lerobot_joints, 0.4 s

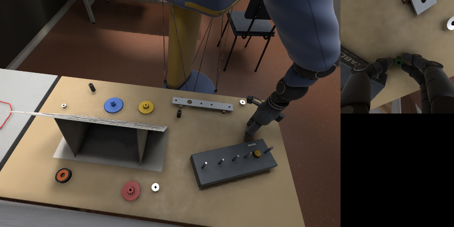R joints -44 120 8 115 -45 4 46, 569 -574 848, 0 0 -100, 9 100 0, 22, tips 0 -22 176, 15 22 178, -15 22 178. Torso joints 722. Base. Camera 465 -1059 1472, -29 45 -85, 80 59 4
{"j1.pos": -44.1, "j2.pos": 120.3, "j3.pos": 7.6, "j4.pos": 115.1, "j5.pos": -45.3, "j6.pos": 3.8, "j7.pos": 45.8, "grip.pos": 14, "thumb_x.pos": 0.0, "thumb_y.pos": -22.4, "thumb_z.pos": 176.3, "index_x.pos": 15.2, "index_y.pos": 21.6, "index_z.pos": 177.7, "middle_x.pos": -15.2, "middle_y.pos": 21.8, "middle_z.pos": 177.7, "t1.pos": 721.6, "forward.pos": 0.0, "left.pos": 0.0, "turn_left.pos": 0.0}

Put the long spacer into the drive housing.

{"j1.pos": -44.7, "j2.pos": 120.3, "j3.pos": 7.8, "j4.pos": 115.0, "j5.pos": -44.8, "j6.pos": 3.4, "j7.pos": 45.8, "grip.pos": 15, "thumb_x.pos": 0.0, "thumb_y.pos": -23.6, "thumb_z.pos": 176.7, "index_x.pos": 15.2, "index_y.pos": 22.5, "index_z.pos": 178.4, "middle_x.pos": -15.2, "middle_y.pos": 22.7, "middle_z.pos": 178.3, "t1.pos": 721.6, "forward.pos": 0.0, "left.pos": 0.0, "turn_left.pos": 0.0}
